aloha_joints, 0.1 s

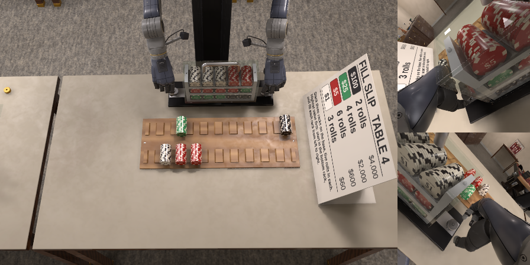R joints -4 -41 -1 126 6 -49 -12, 275 -159 58, 0 0 -100, 97 24 0, 28, tips 15 17 125, 15 76 125, 6 44 75, -10 40 66, -21 39 60. L joints -19 -45 9 123 -3 -43 16, 272 207 35, 0 0 -100, -100 0 0, 7, tips -2 -31 124, 33 -62 125, 6 -44 69, -10 -42 62, -22 -40 56. Torso joints 701. Base. Camera 1061 -5 1303, -43 -3 -90, -1 100 -3
[-0.337, -0.780, 0.166, 2.142, -0.059, -0.742, 0.287, 0.07, -0.002, -0.031, 0.124, 0.033, -0.062, 0.125, 0.006, -0.044, 0.069, -0.010, -0.042, 0.062, -0.022, -0.040, 0.056, -0.066, -0.715, -0.017, 2.208, 0.112, -0.859, -0.209, 0.29, 0.015, 0.017, 0.125, 0.015, 0.076, 0.125, 0.006, 0.044, 0.075, -0.010, 0.040, 0.066, -0.021, 0.039, 0.060, 0.701, 0.000, 0.000, 0.000]

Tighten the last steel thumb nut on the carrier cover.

[-0.337, -0.780, 0.166, 2.142, -0.058, -0.742, 0.287, 0.19, 0.011, -0.022, 0.124, 0.020, -0.070, 0.125, 0.006, -0.044, 0.070, -0.010, -0.042, 0.062, -0.021, -0.040, 0.056, -0.066, -0.715, -0.017, 2.208, 0.112, -0.859, -0.209, 0.29, 0.015, 0.017, 0.125, 0.015, 0.076, 0.125, 0.006, 0.044, 0.075, -0.010, 0.040, 0.066, -0.021, 0.039, 0.060, 0.701, 0.000, 0.000, 0.000]
